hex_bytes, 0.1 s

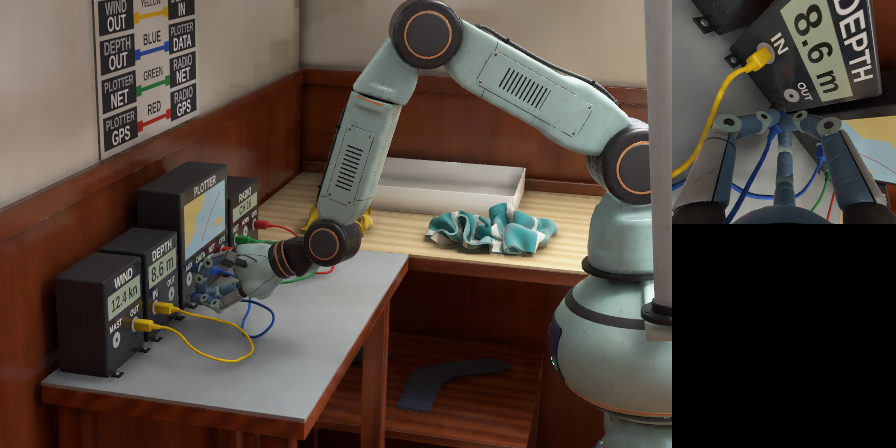R -209 609 1632, -85 45 27, 4 -45 89, 4, tips 0 -14 144, 3 1 140, -11 8 145. Base. Camera 1487, 1 29 96, 100 -2 0

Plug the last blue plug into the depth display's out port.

8128028248278117F9F7E800800800800800800800800800800800800
